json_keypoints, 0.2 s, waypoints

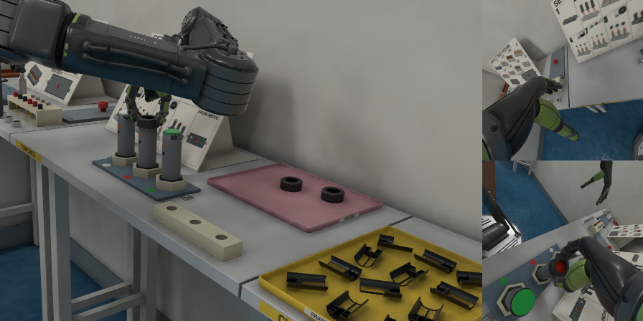R 418 -193 134, 0 1 -100, -8 100 1, 41, tips 16 20 124, 23 76 125, 6 75 125, -10 43 56, -22 42 50. L 391 216 181, 0 -1 -100, -100 0 0, 96, tips 15 12 123, 21 -106 124, 4 -106 125, -13 -107 122, -28 -104 102. Base. Camera -523 -881 422, 85 42 -31, 46 -88 7
{"right": {"points": [417.8, -193.8, 253.8, 420.0, -222.9, 133.6, 415.1, -162.5, 134.1], "thumb": [15.9, 19.8, 124.2], "index": [23.1, 75.6, 125.1], "middle": [6.5, 75.1, 124.8], "ring": [-9.8, 42.9, 55.9], "little": [-21.9, 42.0, 50.4]}, "left": {"points": [390.3, 216.8, 301.2, 332.5, 216.0, 181.1, 448.5, 216.0, 181.3], "thumb": [15.0, 12.0, 123.1], "index": [21.1, -105.7, 124.2], "middle": [4.0, -106.2, 125.3], "ring": [-12.6, -106.9, 121.5], "little": [-28.1, -104.4, 102.2]}, "base": [0.0, 0.0, 0.000]}

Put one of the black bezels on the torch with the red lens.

{"right": {"points": [416.9, -192.5, 250.9, 414.0, -214.7, 130.8, 420.2, -169.1, 131.0], "thumb": [16.3, 36.8, 121.1], "index": [22.2, 66.5, 123.4], "middle": [6.4, 67.0, 122.8], "ring": [-9.9, 43.1, 55.9], "little": [-21.4, 41.6, 50.7]}, "left": {"points": [390.3, 216.5, 301.2, 332.5, 215.9, 181.1, 448.5, 215.9, 181.4]}}
